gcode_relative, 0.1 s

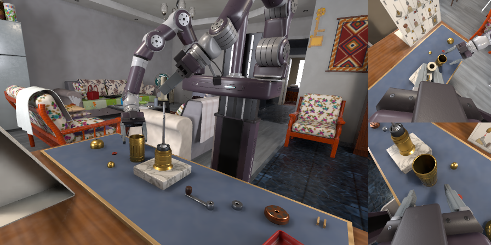R 422 -191 73, 37 60 -71, 85 -52 0, 74. L 467 15 298, 36 -61 -71, -86 -52 0, 17. Base. Camera 894 413 344, -78 -58 -25, -61 79 5

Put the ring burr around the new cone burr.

T1 G91 G1 X1.8 Y3.1 Z-0.7
T2 G91 G1 X0.2 Y0.1 Z-2.0 A0.0 B0.0 C0.0 S11.9
